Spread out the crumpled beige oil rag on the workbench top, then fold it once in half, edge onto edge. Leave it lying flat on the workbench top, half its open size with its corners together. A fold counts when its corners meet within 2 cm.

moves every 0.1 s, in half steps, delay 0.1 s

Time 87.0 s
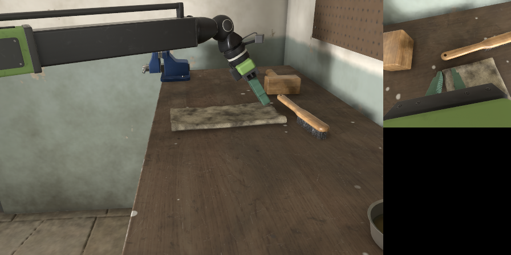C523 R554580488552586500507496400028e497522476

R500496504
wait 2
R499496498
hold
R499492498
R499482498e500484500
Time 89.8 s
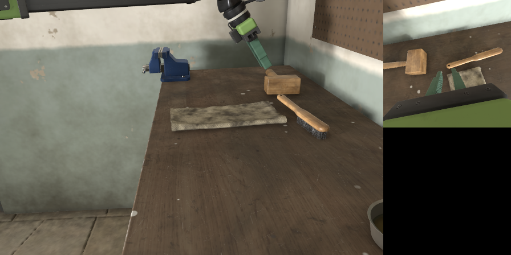C523 R554552489552586501507497400028e497494476

done
